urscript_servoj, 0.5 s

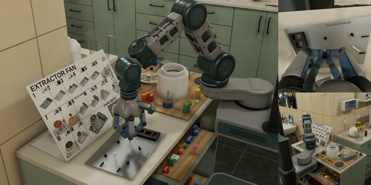R joints -25 -36 26 103 0 50 19, 403 411 58, 0 0 -100, 75 66 0, 12, tips 0 -15 157, 15 0 157, 0 16 157, -16 0 157. Torso joints 524. Base. Camera -175 1286 797, 46 -75 -47, -86 -51 -1
servoj([-0.4320, -0.6294, 0.4562, 1.8063, 0.0056, 0.8771, 0.3320])
rq_move(236)
set_thumb([0.000, -0.015, 0.157])
set_index([0.015, 0.000, 0.157])
set_middle([0.000, 0.016, 0.157])
set_ring([-0.016, 0.000, 0.157])
set_torso([0.524])
set_base([0.000, 0.000, 0.0000])

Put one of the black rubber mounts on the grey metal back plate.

servoj([-0.4331, -0.6243, 0.4708, 1.8004, -0.0010, 0.8760, 0.3332])
rq_move(254)
set_thumb([0.000, -0.008, 0.154])
set_index([0.000, 0.002, 0.149])
set_middle([-0.001, 0.001, 0.149])
set_ring([-0.001, 0.002, 0.149])
set_base([0.000, 0.000, 0.0001])
